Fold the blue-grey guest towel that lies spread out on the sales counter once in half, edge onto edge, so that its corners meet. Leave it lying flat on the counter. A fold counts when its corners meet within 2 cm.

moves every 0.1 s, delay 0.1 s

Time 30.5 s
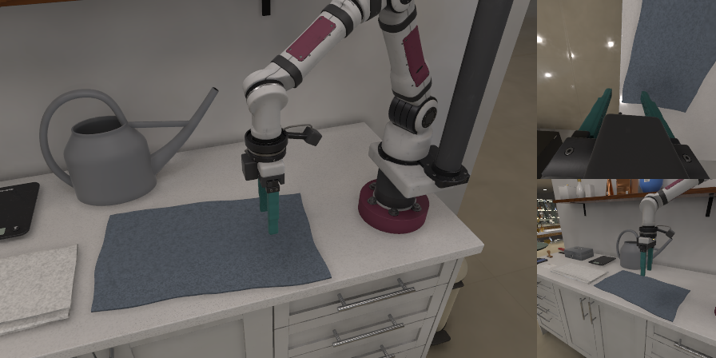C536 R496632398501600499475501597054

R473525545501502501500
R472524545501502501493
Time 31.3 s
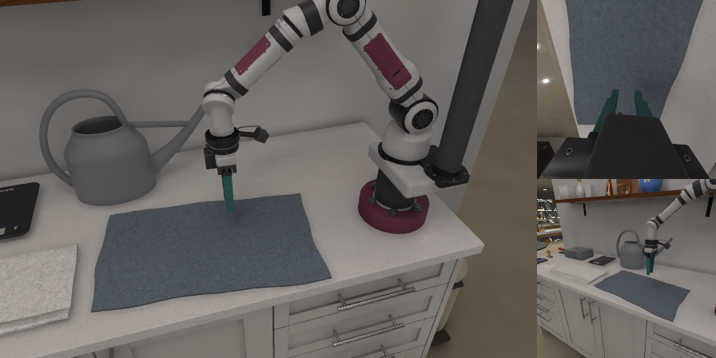C536 R472654437501600499481501598030

R472524545
R472524544
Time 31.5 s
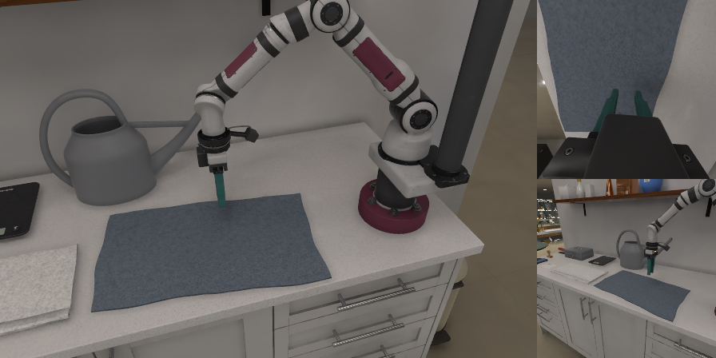C536 R467658444501600499482501598030

R474522540501501501500
R478520536
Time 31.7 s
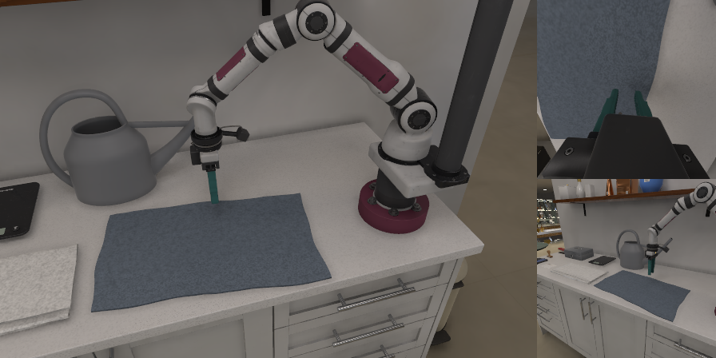C536 R462663453501600499482501598030

R485513525
R492506511
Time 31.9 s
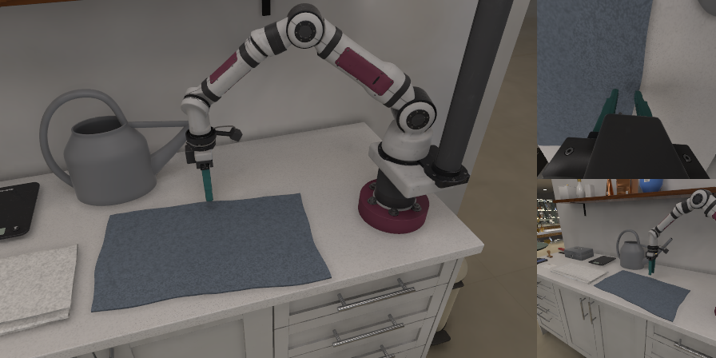C536 R457667461501600499483501598030

hold
R499500500
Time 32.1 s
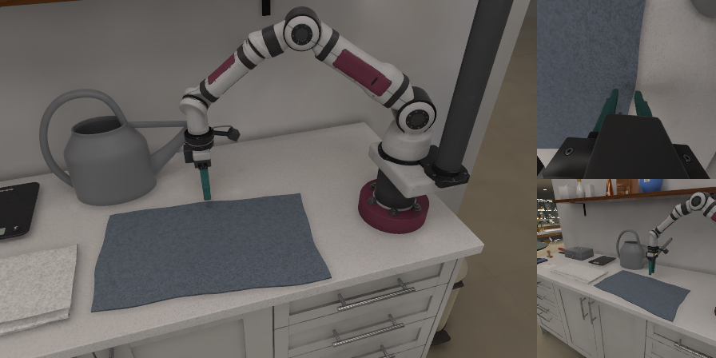C536 R457667462500600499483501598030

hold
R500507500
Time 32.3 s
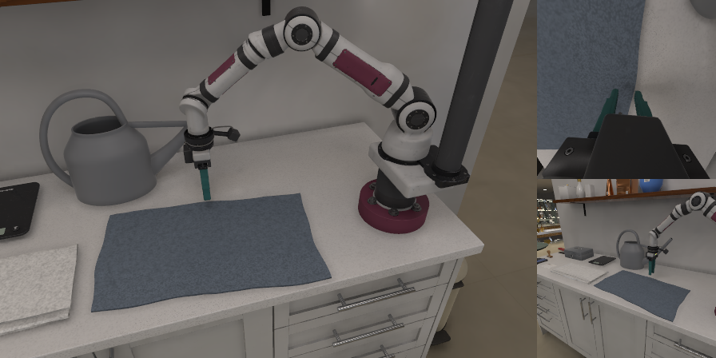C536 R457667462500600499483501598030

R500518500
R500525500
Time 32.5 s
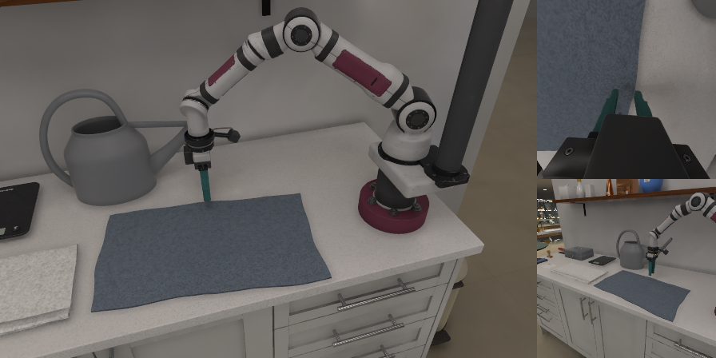C536 R457669462500600500483500598030

R499525499501501500489
R500519498
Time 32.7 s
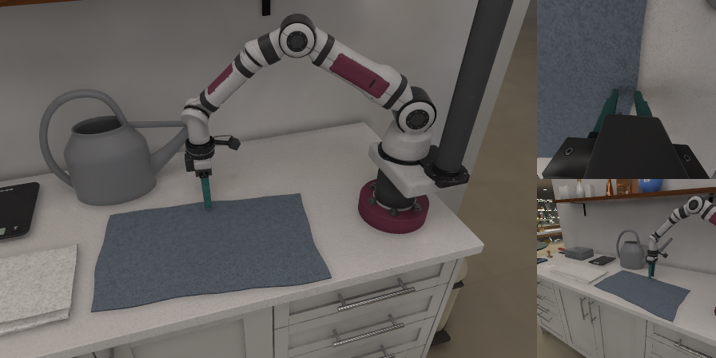C536 R456676462500600500483500599030

R501509496500500500480
R502502495
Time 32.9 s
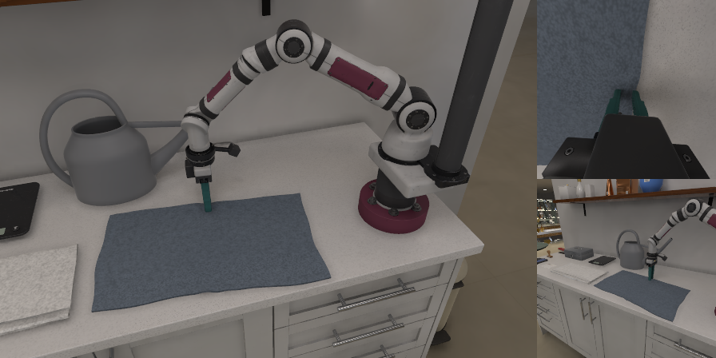C536 R456678461500600500484500599014

R502502494500500500497
R501502495
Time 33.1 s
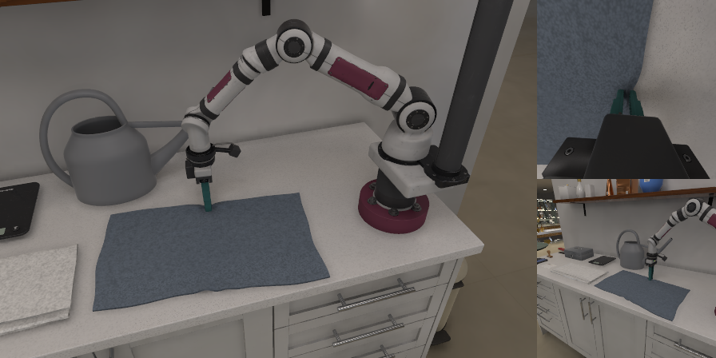C536 R457678460500600500483500599006

R501502497500500500503
hold
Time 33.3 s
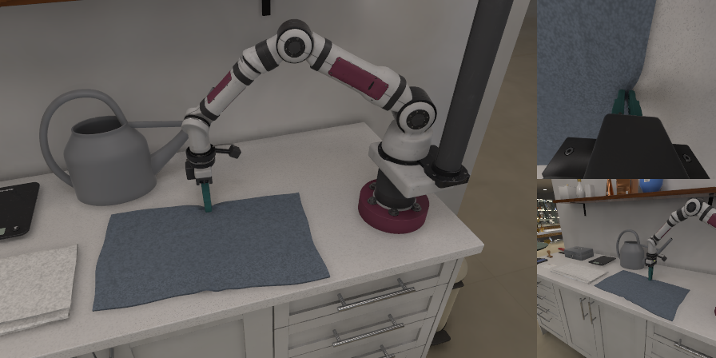C536 R457678459500600500483500599009

R500502499500500500491
hold
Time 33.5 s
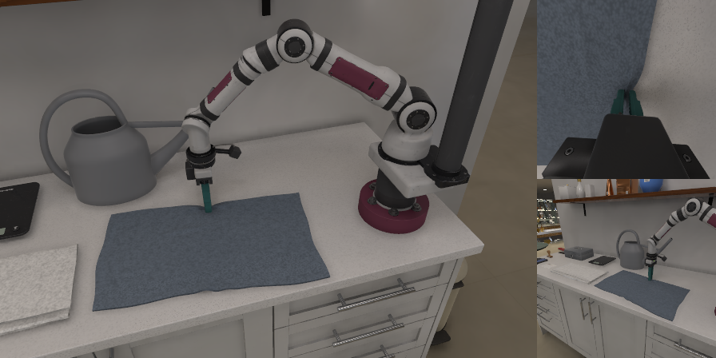C536 R457678459500600500483500599009

hold
R501502500
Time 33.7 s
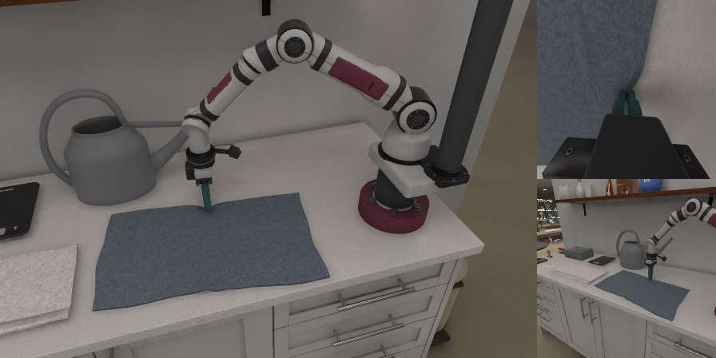C536 R457678459500600500483500599004

hold
R501491498
R501474495501500500500
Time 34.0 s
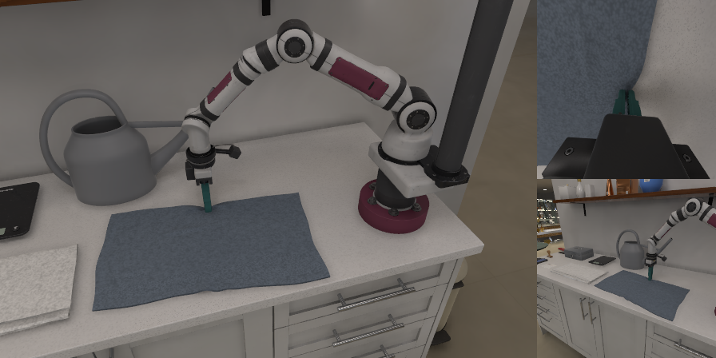C536 R457677459500600500483500599004

R502459489502500500500
R504451482503500500500
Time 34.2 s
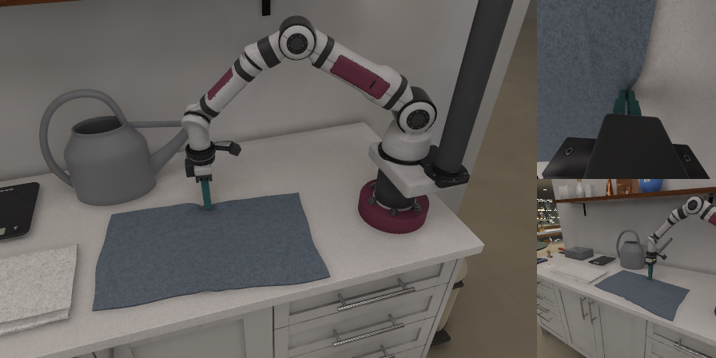C536 R457673458499600501483499599004

R505452473504499500500
R506457466505499500500
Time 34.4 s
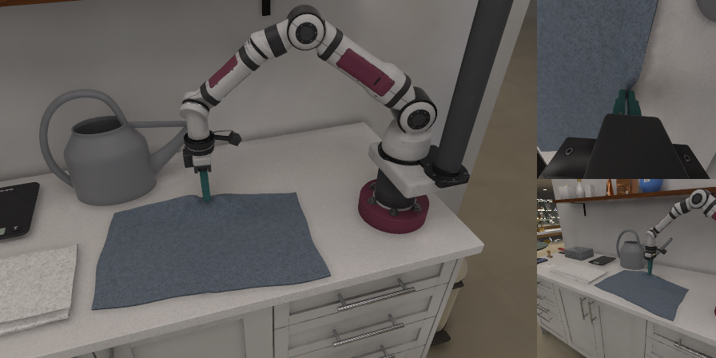C536 R458663455499600503484497599004

R508464458505500500500
R509472453505500500500
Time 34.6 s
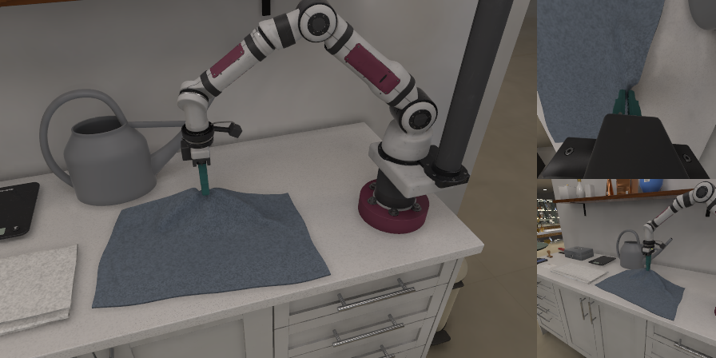C536 R459654448498600507483493598004

R509482449504500500500
R509492446504500500500
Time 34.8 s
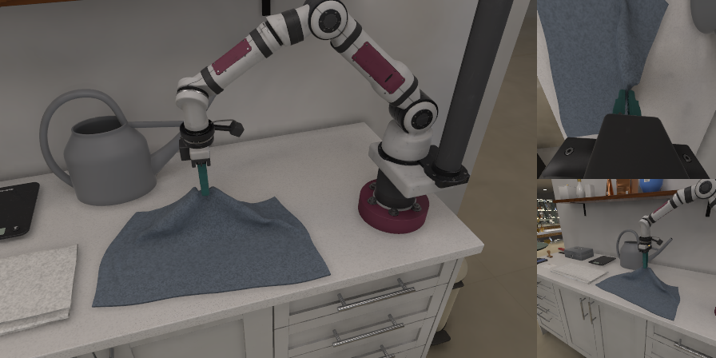C536 R461647436498599512483488598004

R510503445504500501500
R510512446504500501500
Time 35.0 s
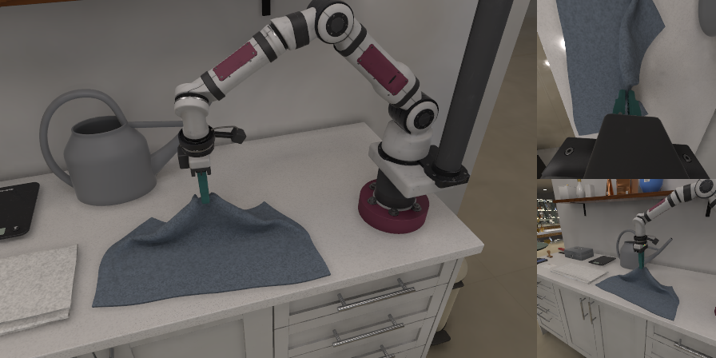C536 R463646425498599515483485597004

R509523450504500501500
R508531455504500501500
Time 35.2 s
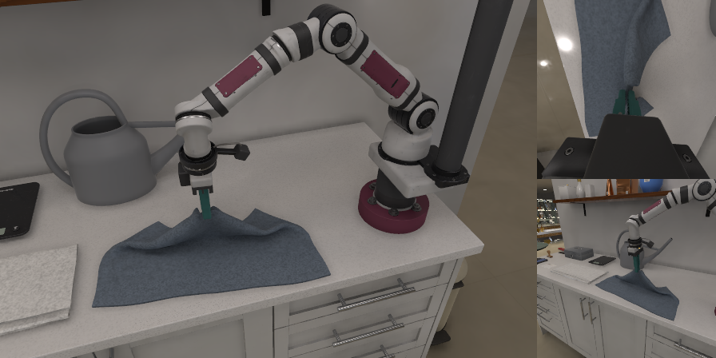C536 R465649414497598519483481597004

R507539461504500501500
R505546468503500501500
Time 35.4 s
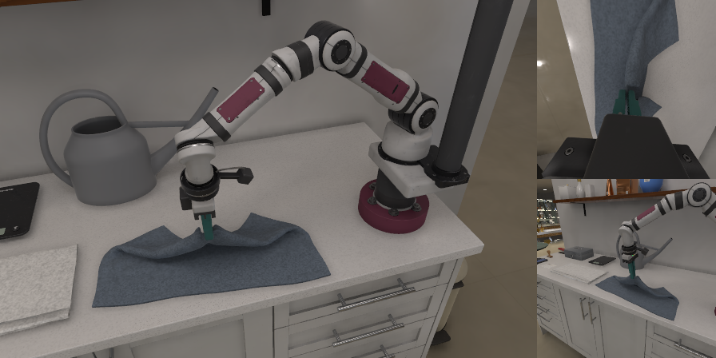C536 R466654407497598521484479596004

R504546477502500501500
R502540485501500501500
